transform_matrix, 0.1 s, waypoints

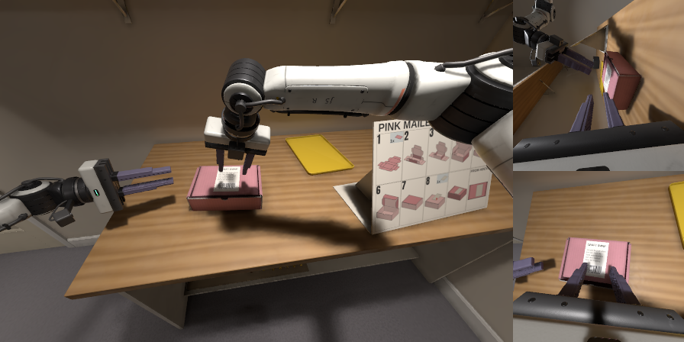R 533 29 957, 40 16 -90, -5 -98 -19, 55. L 535 215 939, 35 -93 -12, -21 5 -98, 25. Base. Head -5 40. Camera 155 -7 1260, 76 -6 -64, -8 -100 0
right matrix: 0.916 -0.048 0.398 0.533 -0.120 -0.980 0.159 0.029 0.382 -0.193 -0.904 0.957; gripper: 0.055
left matrix: -0.912 -0.207 0.354 0.535 -0.372 0.052 -0.927 0.215 0.174 -0.977 -0.124 0.939; gripper: 0.025
base: 0.000 0.000 0.000
head: -0.080 0.699

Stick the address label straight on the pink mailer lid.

right matrix: 0.918 -0.048 0.395 0.517 -0.123 -0.978 0.169 -0.038 0.378 -0.203 -0.903 1.004; gripper: 0.060
left matrix: -0.911 -0.203 0.360 0.535 -0.377 0.051 -0.925 0.214 0.169 -0.978 -0.123 0.939; gripper: 0.050
base: -0.001 0.000 0.000
head: -0.078 0.700
